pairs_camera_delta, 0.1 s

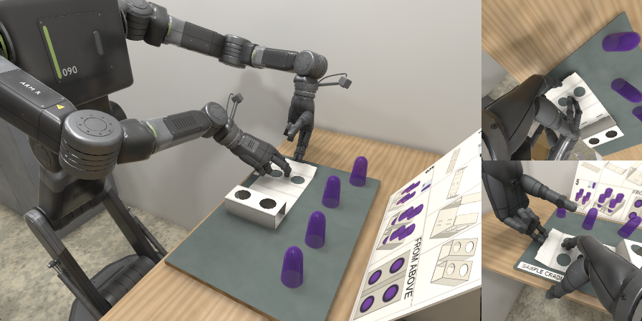R 78 14 900, 31 52 79, 84 24 -48, 96, tips 15 -12 123, 24 105 124, 6 106 125, -10 40 66, -22 39 60. L 148 -40 871, -44 83 -35, -29 -50 -82, 96, tips 15 12 123, 24 -105 125, 6 -112 124, -10 -40 66, -21 -39 60. Base. Camera 1359, -3 -86 -52

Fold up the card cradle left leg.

R: position x=-1 y=+4 z=+3 rotation rx=+0.7 ry=-0.8 rz=+1.0 thumb thumb_x=+0 thumb_y=+0 thumb_z=+0 index index_x=+0 index_y=+0 index_z=+0 middle middle_x=-2 middle_y=-4 middle_z=+2 ring ring_x=+0 ring_y=+0 ring_z=+0 little little_x=+0 little_y=+0 little_z=+1 | L: position x=-7 y=-4 z=-13 rotation rx=-0.9 ry=-0.2 rz=+0.6 thumb thumb_x=+0 thumb_y=+0 thumb_z=+0 index index_x=+0 index_y=+0 index_z=+0 middle middle_x=+0 middle_y=+15 middle_z=+3 ring ring_x=+0 ring_y=+0 ring_z=+0 little little_x=+0 little_y=+0 little_z=+0
